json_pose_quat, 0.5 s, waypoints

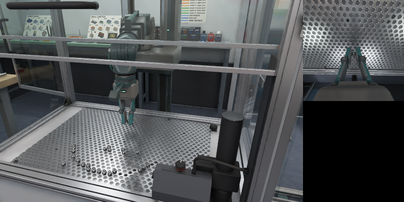R 626 154 41, 0 0 -100, 7 -100 0, 11. Camera 1221 408 382, -88 -25 -39, -27 96 0
{"arm": {"position": [0.626, 0.154, 0.041], "rotation": [0.001, 0.999, 0.033, 0.001], "gripper": 0.011}}

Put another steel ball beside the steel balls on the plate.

{"arm": {"position": [0.609, 0.149, 0.035], "rotation": [0.001, 1.000, -0.002, 0.001], "gripper": 0.009}}
